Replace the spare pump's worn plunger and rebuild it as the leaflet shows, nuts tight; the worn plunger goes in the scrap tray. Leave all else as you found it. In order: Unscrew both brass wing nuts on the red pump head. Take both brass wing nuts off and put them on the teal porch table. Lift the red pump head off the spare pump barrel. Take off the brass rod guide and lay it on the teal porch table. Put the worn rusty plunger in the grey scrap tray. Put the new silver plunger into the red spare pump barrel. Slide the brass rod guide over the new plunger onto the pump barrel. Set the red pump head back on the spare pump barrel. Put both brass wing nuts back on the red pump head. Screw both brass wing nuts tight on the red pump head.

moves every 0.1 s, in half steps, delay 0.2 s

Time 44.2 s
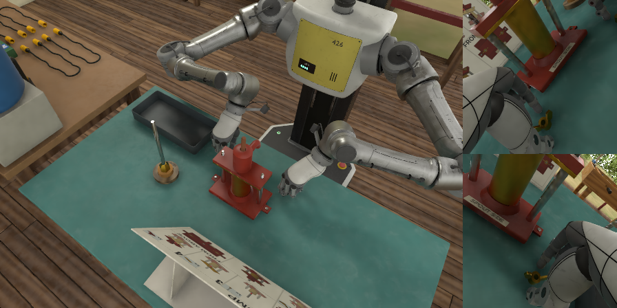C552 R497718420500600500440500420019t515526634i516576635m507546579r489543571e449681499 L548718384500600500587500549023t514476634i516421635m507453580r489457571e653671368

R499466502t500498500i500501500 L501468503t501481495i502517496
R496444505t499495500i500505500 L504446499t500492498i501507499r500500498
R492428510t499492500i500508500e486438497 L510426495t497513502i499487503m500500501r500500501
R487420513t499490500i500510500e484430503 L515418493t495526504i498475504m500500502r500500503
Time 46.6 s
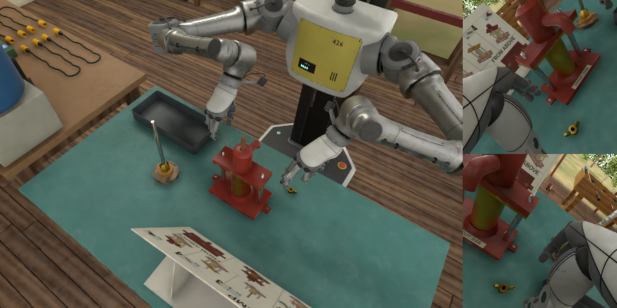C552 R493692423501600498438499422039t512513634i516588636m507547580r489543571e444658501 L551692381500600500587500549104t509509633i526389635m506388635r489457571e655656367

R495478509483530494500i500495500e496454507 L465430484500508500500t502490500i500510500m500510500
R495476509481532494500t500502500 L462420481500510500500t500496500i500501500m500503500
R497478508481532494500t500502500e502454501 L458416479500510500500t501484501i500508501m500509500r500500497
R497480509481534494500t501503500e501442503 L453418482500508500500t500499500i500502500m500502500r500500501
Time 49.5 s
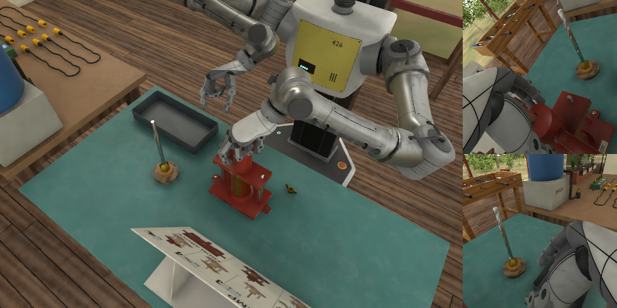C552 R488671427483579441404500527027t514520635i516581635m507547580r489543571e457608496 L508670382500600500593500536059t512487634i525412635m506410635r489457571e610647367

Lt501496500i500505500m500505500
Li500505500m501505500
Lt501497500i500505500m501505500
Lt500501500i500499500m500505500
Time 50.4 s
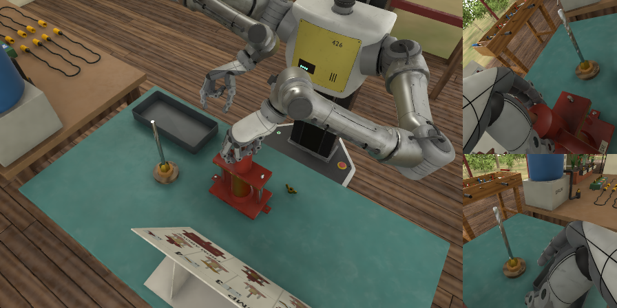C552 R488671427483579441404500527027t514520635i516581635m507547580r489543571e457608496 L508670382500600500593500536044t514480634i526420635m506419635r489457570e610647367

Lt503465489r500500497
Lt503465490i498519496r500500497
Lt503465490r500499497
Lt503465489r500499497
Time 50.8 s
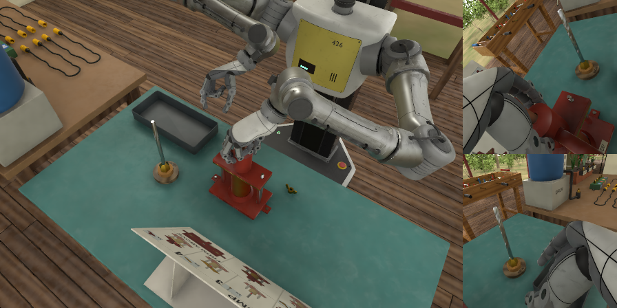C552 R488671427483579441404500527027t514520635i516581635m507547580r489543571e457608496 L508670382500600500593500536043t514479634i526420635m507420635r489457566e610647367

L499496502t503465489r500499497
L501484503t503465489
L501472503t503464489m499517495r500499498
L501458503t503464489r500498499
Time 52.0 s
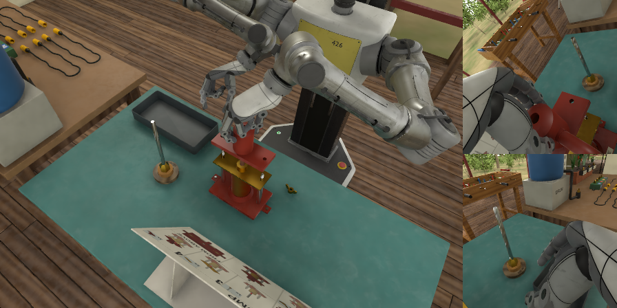C552 R488671427483579441404500527027t514520635i516581635m507547580r489543571e457608496 L508644382500600500593500536043t514480634i526421636m506420635r489453561e606629370

L546438478500492500500t503464489
L571464461500488500500t502464489
L587486449500484500500t502464489
L595498446500482500500t502464489
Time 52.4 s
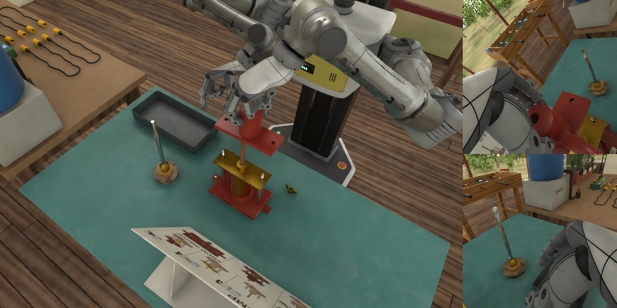C552 R488671427483579440404500527027t514520635i516581635m507547580r489543571e457608496 L514630378500600500591500540043t514480634i526421636m506420635r489453560e612623371

R504498499 L594498448500482500500t502464489e580518487
R512498485e513488479 L593498450500482500500t502464489
R522498467e532474462 L592498449501482498500t502464489
R538496445e553462444 L592498449501482498500t502464489
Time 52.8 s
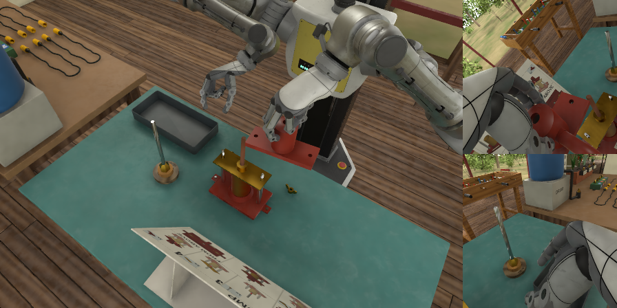C552 R488671426483579441404500527027t514520635i516581635m507547580r489543571e458607494 L534631366499600500585501552043t514480634i526421636m506420635r489453560e631626368

R550494428e559474427 L592496449501482498500t502464489
R558494416e568480420 L589496450501482498500t502464489
R559496414e573482423 L581496456499484497500t502464489
R553494419e566494430 L559494470498488499500t502464489
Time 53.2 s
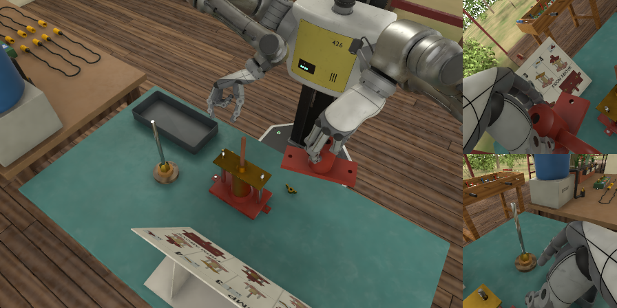C552 R497671412483579441404499527027t514520635i516581635m507547580r489543571e471600479 L554632353499600500577500564043t514480634i526421636m506420635r489453560e648628369

R549494426 L537492483500492500500t502464489m500517495
R536496445 L516490495t502464489
R522498465 Lt502464489
R511498487 Lt502464489
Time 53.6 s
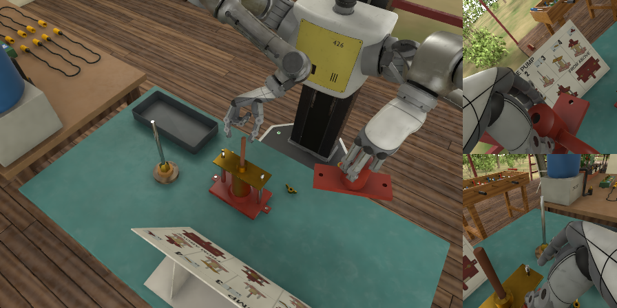C552 R508670394483579441404499527027t514520635i516581635m507547580r489543571e483600466 L566633346499600500572501570043t514480634i526421636m506420635r489453560e656629371

R504498499 L498490506t502464489
Lt502464489
Lt502464489
Lt502464489
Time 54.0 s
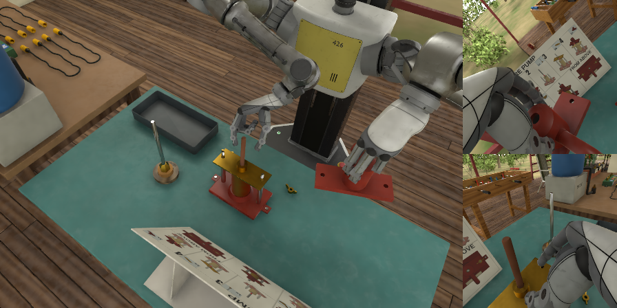C552 R511670391483579441404499527027t514520635i516581635m507547580r489543571e485601464 L566633346499600500572500570043t514480634i526421636m506420636r489453560e656628371

Lt502464489
R498496506 L498490506t502464489
L497490508t502464489
Lt502464489
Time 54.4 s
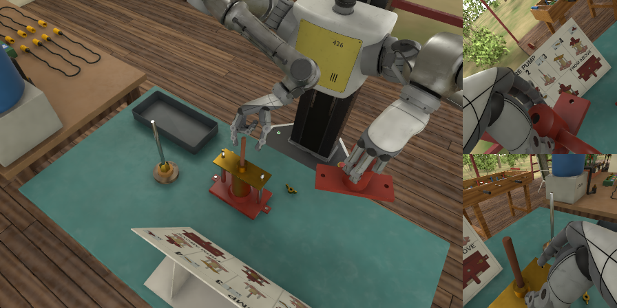C552 R511670391483579441404500527027t514520635i516581635m507547580r489543571e485601464 L566633346499600500572500570043t514480634i526421636m506420636r489453560e656628371

R499498504 Lt502464489
L501490504t502464489
Lt501464489
R498506499 Lt501464489
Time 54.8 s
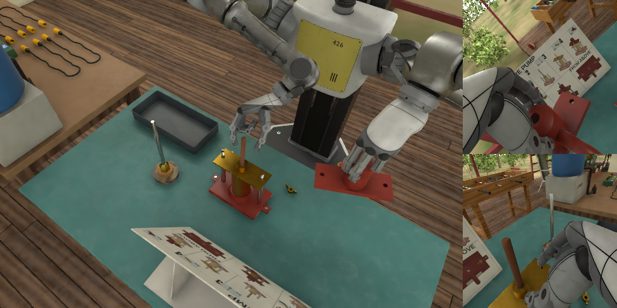C552 R510670391483579441404500527027t514520635i516581635m507547580r489543571e485601464 L565633347499600500572500570043t514480634i526421636m506420636r489453560e656628371

R496518488 Lt501464489i497519495
R493530478 Lt501464489
R493536472 Lt501464489
R492536474 Lt501464489
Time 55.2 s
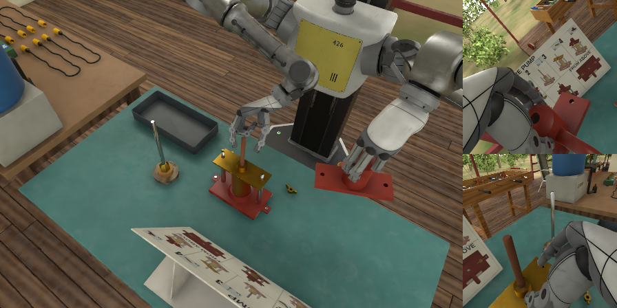C552 R509674388483579441404499527027t514520635i516581635m507547580r489543571e485603462 L565632347499600500572500570043t514480634i526421636m506420636r489453560e656628371

R493532478 Lt501464489
R496522486 Lt501464489
Lt501464489
Lt501464489
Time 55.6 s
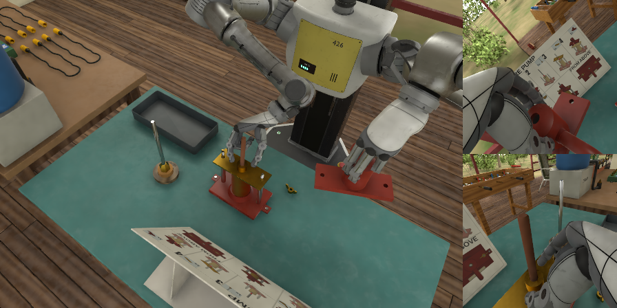C552 R508681382483579441404499527027t514520635i516581635m507547580r489543571e486609458 L565633346499600500572500570043t514480634i526421636m506420636r489453560e656628371

Rt501504500i500499500 Lt501464489
Rt501507500i500495500 Lt501464489
Rt501507500 Lt501464489
Rt501506500i500495500 Lt501464489
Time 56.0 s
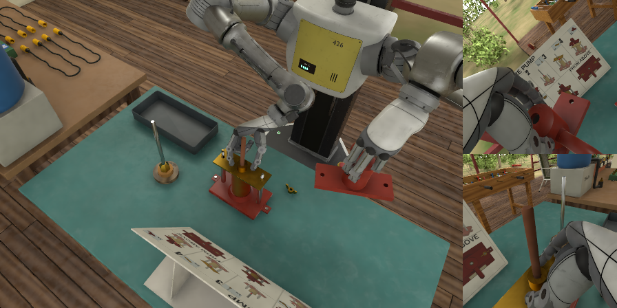C552 R508682382483579441404500527025t514523635i516581635m507547580r489543571e486609458 L565632347499600500572500570043t514480634i526421636m506420636r489453560e656628371

Rt501505500i500495500 Lt501464489
Rt501505500i500495500 Lt501464489
Rt501505500i500495500 Lt501464489
Rt500500499i500495500 Lt501464489
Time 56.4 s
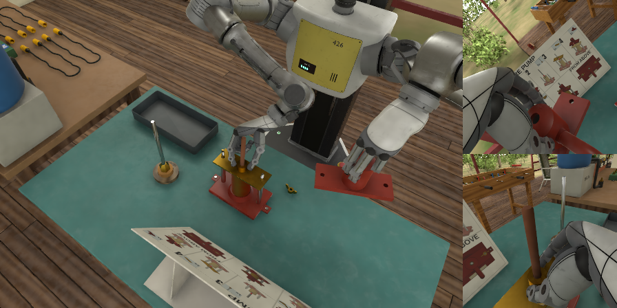C552 R508682382483579441404500527014t515530635i517574635m507547580r489543571e486609458 L565633347499600500572500570043t514480634i526421636m506420636r489453560e656628371

Rt501507498i501493498 Lt501464489
Rt502521493i503481494m500500497r500500497 Lt500464489
Rt504533487i505470488 Lt500464489
Rt504535485i505468486m500500496r500500497 Lt500464489
R499496504500500500500t504534486m500500497r500500497 Lt500464489
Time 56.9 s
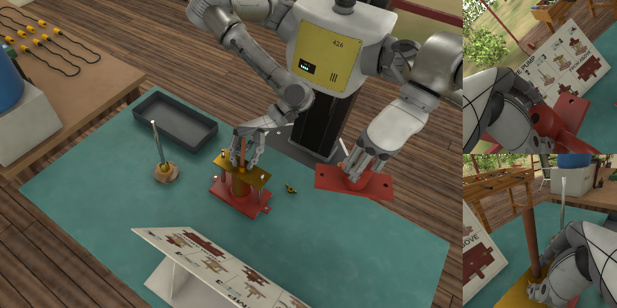C552 R508682382483579441404500527010t516532634i518571635m507547579r489544570e486609458 L565633347499600500572500570043t514480634i526421636m506420636r489453560e656628371

Rt504533486m500500497r500500497 Lt500464489
Rt504534486m500500497r500500497 Lt500464489
Rt504534486m500500497r500501497 Lt500464489m500516495
Rt504534486m500500497r500501497 Lt500464489
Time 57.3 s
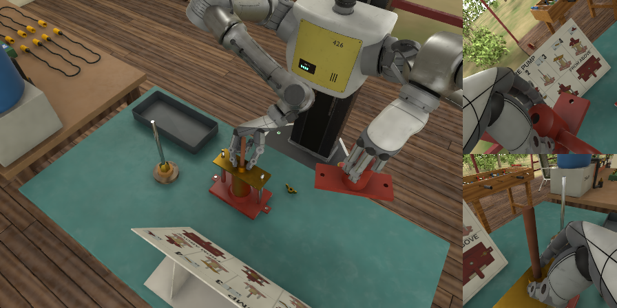C552 R508682382483579441404499527009t516533634i518570635m507547574r489544566e486609458 L565633347499600500572500570043t514480634i526421636m506420636r489453560e656628371

R499494504t504534485m500500497r500501497 Lt500464489
R501482504t504534486m500500497 Lt500464489
R501464504t505534485m500501497r500501498 Lt500464489
R501452504t504534486 Lt500464489
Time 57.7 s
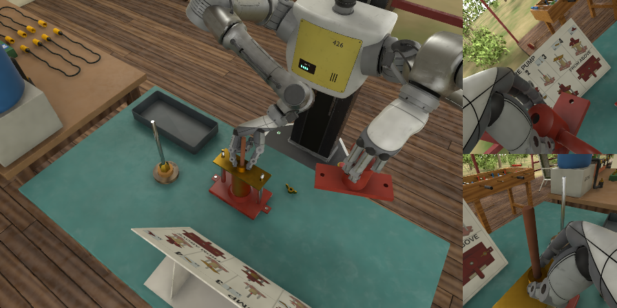C552 R508682382483579441404499527009t516533634i517570635m507547570r489545562e486608458 L565633346499600500572500570043t514480634i526421636m506420636r489453560e656628371

R501444504t504534486m500501499r500502499 Lt500464489
R501428504t504534486 Lt500464489
R501414504t504534486 Lt500464489
R500404506t504534486 Lt500464489
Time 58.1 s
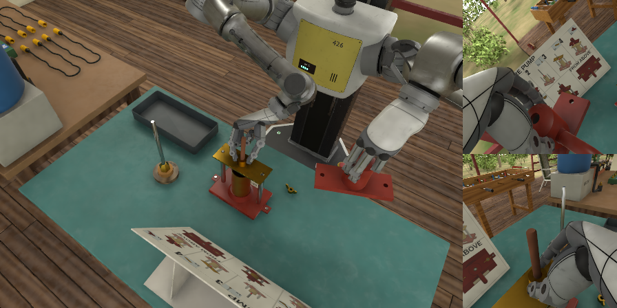C552 R508672382483579441404499527010t516533634i517570635m507548568r489547560e486602462 L565633347499600500572500570043t514480634i526421636m506420636r489453560e656628371

R500400506t504534486 Lt500464489
R502398507t504534486 Lt499464489
R507404515t504534486 Lt499464489
R529440544t504534486e515464524 Lt499464489
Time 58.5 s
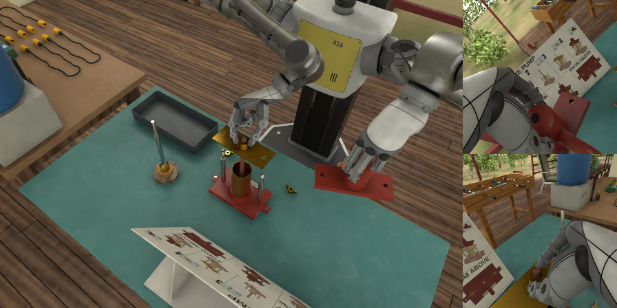C552 R508649382483579441404500527010t516533634i517570635m507548568r489547560e488593468 L565633347500600500572500570043t514480634i526421636m506420636r489453560e656628371

R549480574t504534486e524456527 Lt499464489
R559504588t504534486e536448529 Lt499464489
R559516592t504534486e538452524 Lt499464489
R557532587t504534486e531474508 Lt499464489
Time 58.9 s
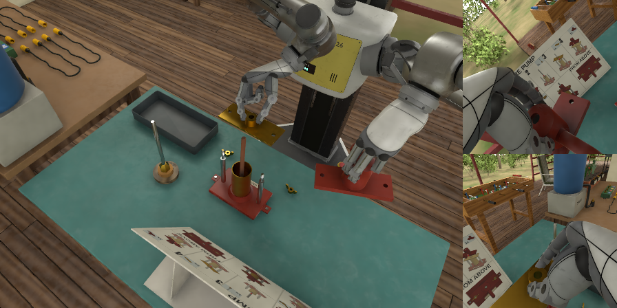C552 R515642392483579440404500527010t516533634i517570635m507548568r489547560e493583475 L565633346500600500572500570043t514480634i526421636m506420636r489453560e656628371

R550548576t504534486e523496489 Lt499464489
R536572557t504534486e518516466 Lt499464489
R521592537t504534486e515532450 Lt499464489
R511604518t504534486e514546441 Lt499464489i498519495
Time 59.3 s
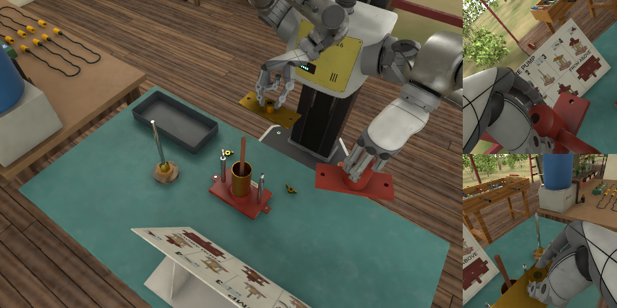C552 R527651409483578440404499527010t516533634i517570635m507548568r489547560e498580474 L566632347499600500572500570043t514480634i526421636m506420636r489453560e656628371

R503604510t504534486e512554441 Lt499464489
R500604506t504534486e510560440 Lt499464489
R500602506t504534486e512564441 Lt499464489
R500602506t504534486e514568441 Lt499464489
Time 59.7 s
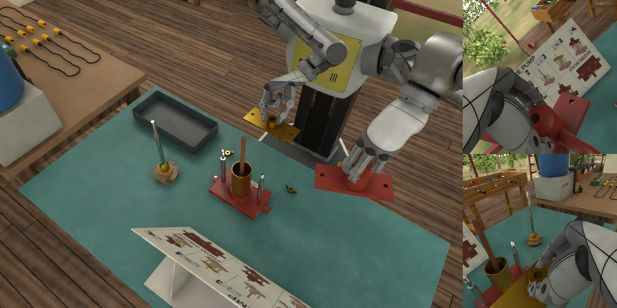C552 R529674412483578440404500527010t516533634i517570635m507548568r489547560e501591461 L565633346500600500572500570043t514480634i526421636m507420636r489453560e656628371

R500602506t504534486e514572446 Lt499464489
R500598506t504534486e515574450 Lt499464489
R501588504t504533486e512570458 Lt499464489
R501568504t504533486e508556469 Lt499464489
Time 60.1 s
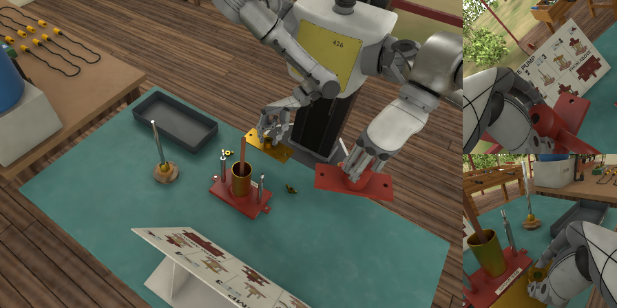C552 R529698412483579441404500527010t516533634i517570635m507548568r489547560e505606449 L565633347500600500572500570043t514480634i526421636m507420636r489453560e656628371

R500550506t504534486e507544479 Lt499464489
R500534506t504534486e505532485 Lt499464489
R501524504t504534486e504528489 Lt498464489
R501512504t504533486e502514494 Lt498464489
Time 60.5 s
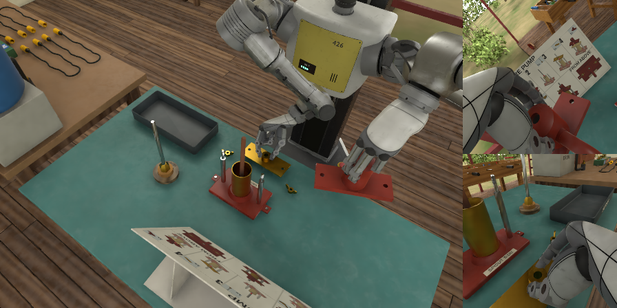C552 R529713412483579441404500527010t516533634i517570635m507548568r489547560e507616443 L565633347500600500572500570043t514480634i526421636m507420636r489453560e656628371

Rt504533486 Lt498464489
Rt504534486 Lt498464489
Rt504534486 Lt498464489
R501496504t504534486 Lt498464488
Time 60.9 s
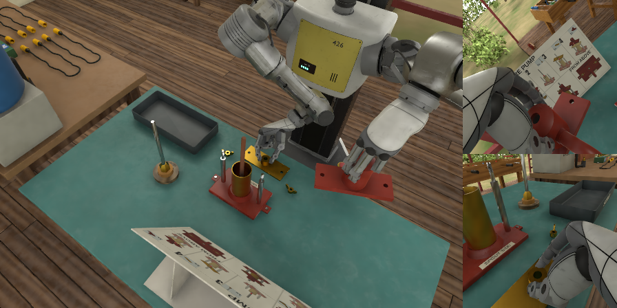C552 R529715412483579441404499527010t516533634i517570635m507548568r489547560e508618443 L565633347499600500572500570043t514480634i526421636m507420636r489453560e656628371

Rt504534486 Lt498464488
Rt504533486 Lt498464489
Rt504533486 Lt498464489
Rt504533486 Lt498464489
Rt504534486 Lt498464489
Rt504534486 Lt498464489
Rt504533486 Lt498464489
Rt503532487i505469487 Lt498464488
R499498504t501516495i502484495 Lt498464488
Rt500501500i501500500 Lt498464489
R499500504t500499500i501501500 Lt498464489
Ri500501500 Lt498464489m501516495
Lt498464488
R499498502t500500499i500501500 Lt498464488m500516495
Rt499495500i500505500m500500501r500499501 Lt498464488
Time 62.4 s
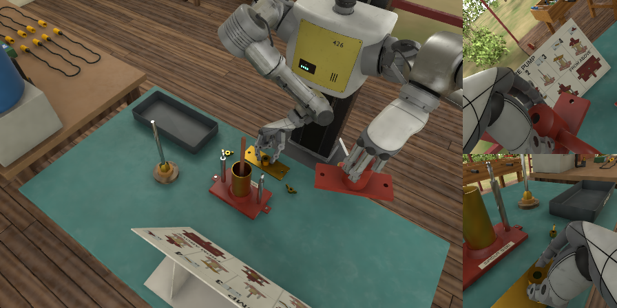C552 R529716412483579441404500527014t515530634i517572635m507548568r489547560e507618443 L566633347499600500572500570043t514480634i526421636m508420636r489453560e656628371

Rt498489500i499510500m500499506r500498505 Lt498464489
Rt498488500i499511500m500498508r500497507 Lt498465489
Rt499492500m500499508r500498507 Lt498464489
Ri500502500m500500506r500499506 Lt498464489
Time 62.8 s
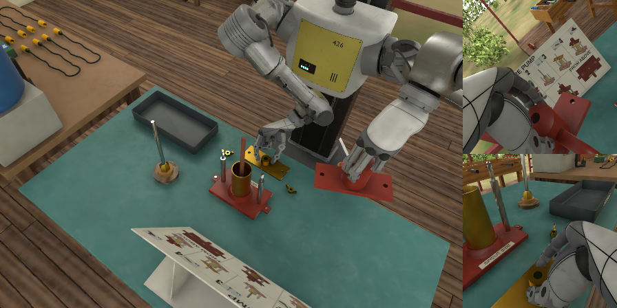C552 R529716412483579441404500527025t514523634i516580635m507547572r489545563e507618443 L565633347500600500572500570043t514479634i526421636m508420636r489453560e656628371

Ri500499500 Lt498464489
Ri500499500 Lt498464489
Rt500501500r500500501 Lt498464489
Rm500500501 Lt498464489
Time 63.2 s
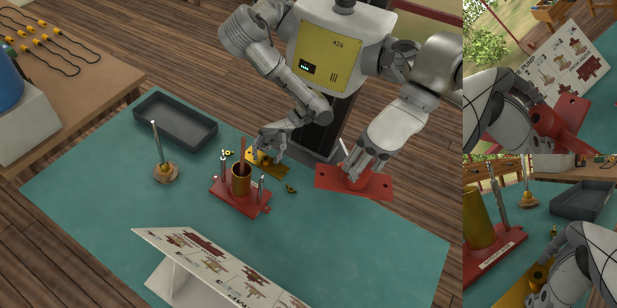C552 R529715412483579441404500527032t513518634i516584635m507547579r489544571e507618443 L565633347499600500572500570043t514479634i526421636m508420636r489453560e656628371

Lt498464489
R501490509 Lt498464489
R504478518 Lt498464489
R503460528 Lt498464489
R499442534 Lt499464489
R489426532 Lt499464489
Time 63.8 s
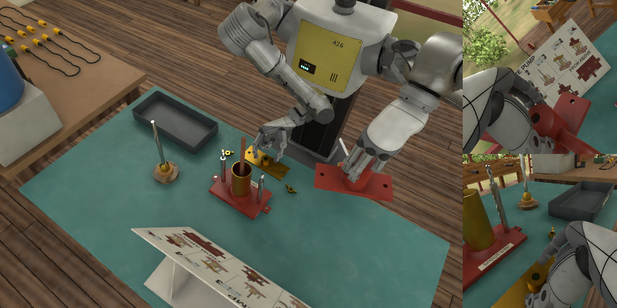C552 R530712414483579441404500527031t513518634i516584635m507547580r489544571e507614444 L565633346499600500572500570043t514479634i526421636m508420636r489453560e656628371

R478416526 Lt499464489
R473414523 Lt499464489
R474420521 Lt499464489
R479436518 Lt499464489
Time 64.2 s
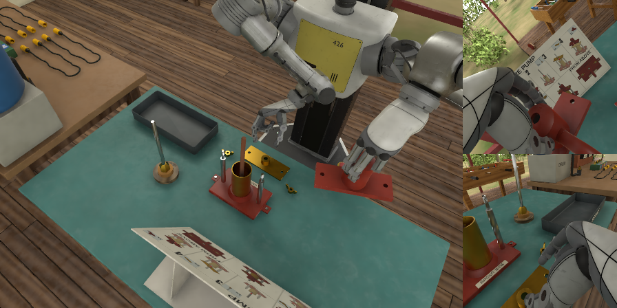C552 R527696420484579441404500527031t513518634i516584635m507547580r489544571e500600455 L565633347499600500572500570043t514479634i526421636m508420636r489453560e656628371

R485456512 Lt499464489
R492474506 Lt499464489
Lt499464489
Lt499464489
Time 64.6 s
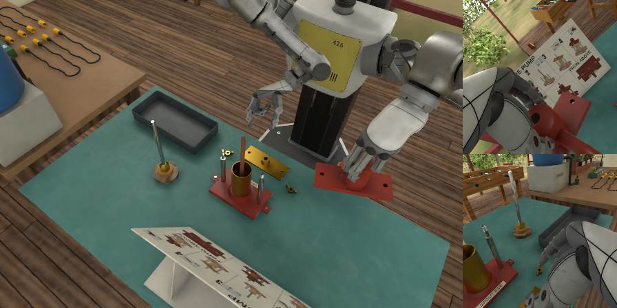C552 R523684423484579441404500527031t513518634i516584635m507547580r489544571e495593463 L565632347499600500572500570043t514479634i526421636m508420636r489453560e656629371

Lt499464489
Lt499464489
Rt500499500i500502500m499500501 Lt499464489
Rt499492501i502510502m499502514 Lt499464489
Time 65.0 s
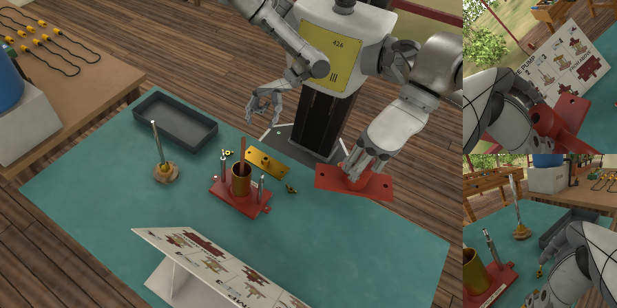C552 R523684423483579441404500527031t513518634i516584635m507547580r489544571e496593463 L565633347499600500572500570043t514479634i526421636m508420636r489453560e656628371

Rt497483501i505520501m498515536 Lt499464489
Rt496478500i507519500m499547549 Lt499464489
Rt497481498i507516498m501560536 Lt499464489
Ri505509498m502540514 Lt499464489
Rm502522501 Lt499464488
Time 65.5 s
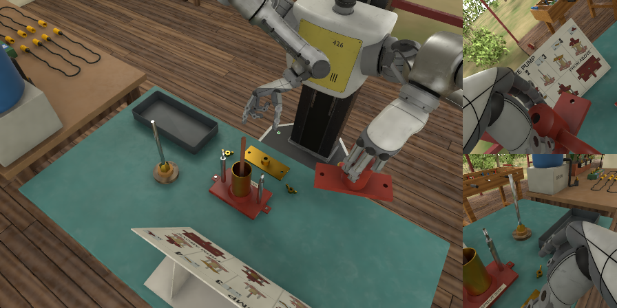C552 R523684423483579441404500527079t510497635i522606636m505578630r489544571e496593463 L565633347499600500572500570043t514479634i526421636m508420636r489453560e656628371

Lt499464488
Ri500501500 Lt499464489
Rt500502500i500498500m500499500 Lt499464489
R494488500500496500500t501506501i500493501m500494501 Lt499464489
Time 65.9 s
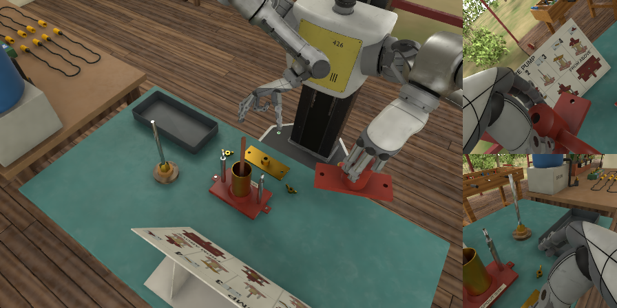C552 R523684423483579441404500527104t509490633i526612635m507612635r489544571e496593463 L565633347499600500572500570043t514479634i526421636m508420636r489453560e656628371

R484474490498490499500t501508500i500490500m500491500e479482531 Lt499464489
R471454480496482499500t502509500i500490500m500490500 Lt500464488
R460438469496474501500t502510500i500490500m500490500 Lt500464488
R452426462496470501500t502510500i500490500m500490500 Lt500464489
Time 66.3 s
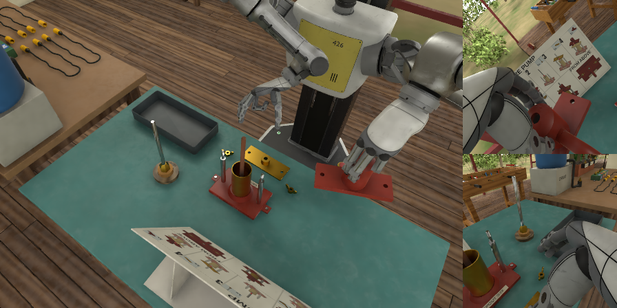C552 R520680421487579440402500522089t510498634i526603635m507604635r489544571e491589470 L566633346499600500572500570043t514479634i526421636m508420636r489453560e656629371

R449422457496468501500t502510500i500490500m500489500 Lt500464489
R450420455496468501500t502510500i500490500m500489500e436492594 Lt500464489
R453424452494468500500t502510500i500490500m500489500e446500585 Lt500464488
R468442445494476500500t502510500i500490500m500490500 Lt500464488
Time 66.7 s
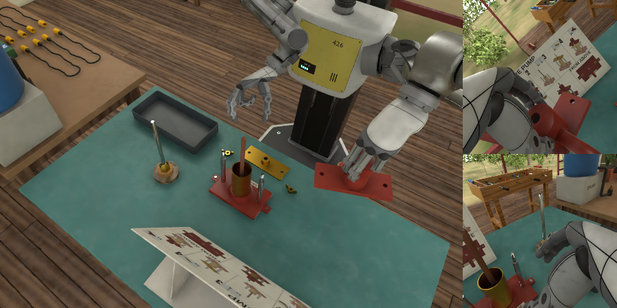C552 R511665411501577437400500499063t512511634i526589635m507591635r489544571e477585490 L565633347499600500572500570043t514479634i526421636m508420636r489453560e656629371

R487466434496486501500t502509500i500490500m500490500 Lt500464489
R500484439t501509501i500495500m500495500 Lt500464489
R505494455498498499500t501507501i500495500m500495500 Lt500464489
R506498477t500502500i500496500m500496500 Lt500464489
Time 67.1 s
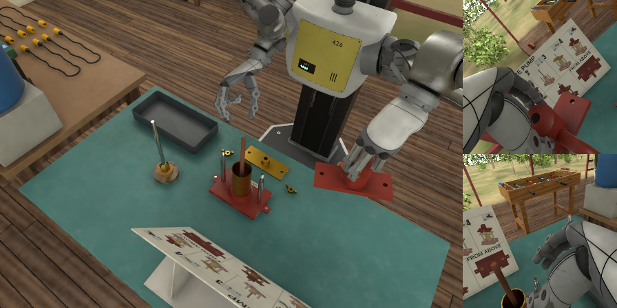C552 R505654398510576436401500484038t514523634i526576635m507577635r489544571e473587493 L565632347499600500572500570043t514479634i526421636m508420636r489453560e656629371

Rt500501500i500499500m500499500 Lt500464488
R501496504t500506498i499497499m500497499r500500499 Lt500464488
Rt500502500i500499500m500499500r499500500 Lt500464489
Rt500503500i500498500m500498500r500500499 Lt500464489
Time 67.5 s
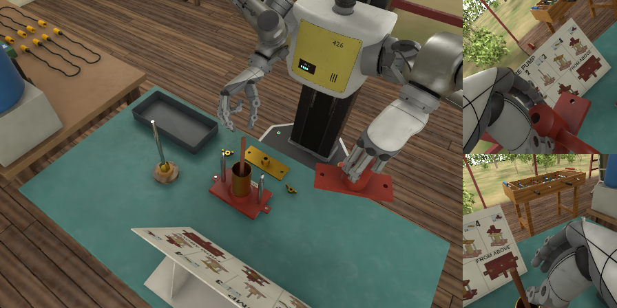C552 R506654393511576435401500484030t515528634i526573635m507574635r489544571e474587491 L565632347499600500572500570043t514479634i526421636m508420636r489453560e656628371

Rt500498500i500501500m500501500r500500501 Lt500464489
Rt500499500m499500500 Lt500464488
R501498503i500501500 Lt500464488
Lt500464489
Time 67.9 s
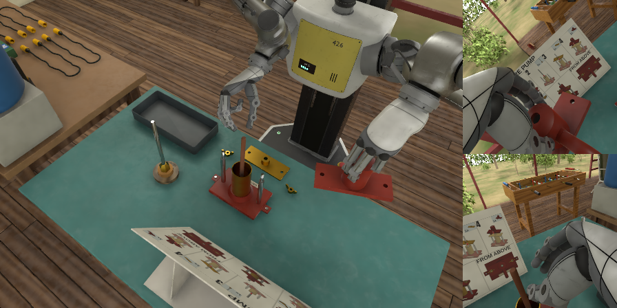C552 R506654393511576435401500484026t515530634i525572635m507572635r489543571e474587491 L565633346499600500572500570043t514479634i526421636m508420636r489453560e656629371

Rm501500500 Lt500464489
Lt500464489
Lt500464488
R499500502 Lt500464488
R500510494 Lt500464489
R501520485 Lt501464489
